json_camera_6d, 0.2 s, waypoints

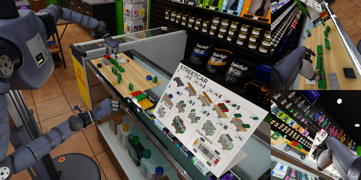R -77 89 915, 77 18 61, 45 -84 -32, 0, tips 21 44 80, 18 47 124, 6 43 74, -10 40 66, -22 39 60. L -174 -255 1377, 0 82 58, -78 -36 51, 49, tips 15 -3 124, 15 -90 126, 6 -43 74, -10 -40 65, -22 -39 60. Base. Camera 674, 0 -82 -58
{"right": {"position": [-0.077, 0.089, 0.915], "rotation": [-0.448, -0.519, 0.728, 0.448, -0.835, -0.319], "gripper": 0.000, "thumb": [0.021, 0.044, 0.080], "index": [0.018, 0.047, 0.124], "middle": [0.006, 0.043, 0.074], "ring": [-0.010, 0.040, 0.066], "little": [-0.022, 0.039, 0.060]}, "left": {"position": [-0.174, -0.255, 1.377], "rotation": [-0.627, 0.448, -0.638, -0.779, -0.363, 0.510], "gripper": 0.049, "thumb": [0.015, -0.003, 0.124], "index": [0.015, -0.090, 0.126], "middle": [0.006, -0.043, 0.074], "ring": [-0.010, -0.040, 0.065], "little": [-0.022, -0.039, 0.060]}, "base": [0.000, 0.000, 0.000]}

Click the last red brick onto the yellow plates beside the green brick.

{"right": {"position": [-0.077, 0.089, 0.915], "rotation": [-0.447, -0.519, 0.728, 0.448, -0.835, -0.320], "gripper": 0.000, "thumb": [0.021, 0.045, 0.080], "index": [0.017, 0.048, 0.125], "middle": [0.006, 0.043, 0.074], "ring": [-0.010, 0.040, 0.066], "little": [-0.022, 0.039, 0.060]}, "left": {"position": [-0.194, -0.283, 1.419], "rotation": [-0.735, 0.389, -0.555, -0.678, -0.426, 0.599], "gripper": 0.049, "thumb": [0.015, -0.003, 0.124], "index": [0.015, -0.090, 0.126], "middle": [0.006, -0.043, 0.074], "ring": [-0.010, -0.040, 0.066], "little": [-0.021, -0.039, 0.060]}, "base": [0.000, 0.000, 0.000]}
